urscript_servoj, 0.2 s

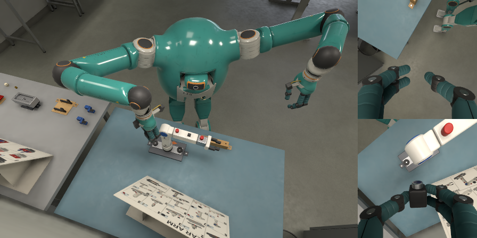R joints 106 82 -68 121 108 -95 28, 398 -235 272, 0 -3 -100, 80 60 -2, 22, tips 0 -19 144, 12 20 146, -12 20 146. L joints 114 114 -78 128 -65 96 -133, 319 373 301, -1 -1 -100, -99 -12 1, 24, tips 0 21 145, 12 -20 147, -12 -20 146. Torso joints 444. Base. Camera 767 -138 967, -52 4 -85, 10 100 -1
servoj([1.8528, 1.4255, -1.1880, 2.1199, 1.8833, -1.6582, 0.4891]) # right
rq_move(212) # right
set_thumb([0.000, -0.019, 0.144]) # right
set_index([0.012, 0.020, 0.146]) # right
set_middle([-0.012, 0.020, 0.146]) # right
servoj([1.9925, 1.9958, -1.3578, 2.2327, -1.1300, 1.6686, -2.3222]) # left
rq_move(206) # left
set_thumb([0.000, 0.021, 0.145]) # left
set_index([0.012, -0.020, 0.147]) # left
set_middle([-0.012, -0.020, 0.146]) # left
set_torso([0.444])
set_base([0.000, 0.000, 0.0000])

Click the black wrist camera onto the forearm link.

servoj([1.9479, 1.3096, -1.2009, 2.1694, 1.9417, -1.6540, 0.9933]) # right
rq_move(241) # right
set_thumb([0.000, 0.009, 0.129]) # right
set_index([0.012, -0.003, 0.136]) # right
set_middle([-0.012, -0.004, 0.136]) # right
servoj([1.9986, 1.9991, -1.3519, 2.2313, -1.1262, 1.6739, -2.3227]) # left
set_index([0.012, -0.021, 0.147]) # left
set_middle([-0.012, -0.021, 0.146]) # left
set_torso([0.442])
set_base([0.000, 0.000, 0.0001])
